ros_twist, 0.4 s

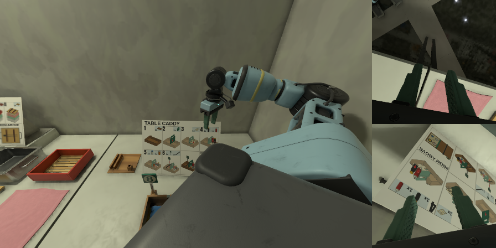R 297 -514 296, 3 -1 -100, 7 100 -1, 49. L 406 322 267, 0 0 -100, 69 73 0, 33. Base. Head -50 33. Camera 69 -68 612, 54 -64 -55, -77 -64 0

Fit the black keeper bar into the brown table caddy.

right_twist: {linear: {x: 0.042, y: -0.081, z: 0.037}, angular: {x: 0.02, y: 0.02, z: 0.55}}
right_gripper: {position: 0.045}
left_twist: {linear: {x: 0.000, y: 0.000, z: 0.000}, angular: {x: 0.00, y: 0.00, z: 0.00}}
left_gripper: {position: 0.033}
cmd_vel: {linear: {x: 0.000, y: 0.000}, angular: {z: 0.000}}
head: {pan: 0.00, tilt: 0.00}
